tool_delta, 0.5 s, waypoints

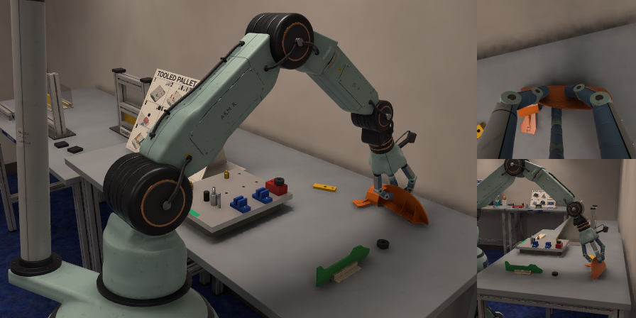R 422 550 1134, 41 89 21, 0 23 -97, 30, tips 0 -23 147, 20 12 147, -20 11 146. Base. Camera 612, 0 38 92, 100 -1 0

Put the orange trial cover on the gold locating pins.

R500500500500500500482t500510500i491494500m507496500
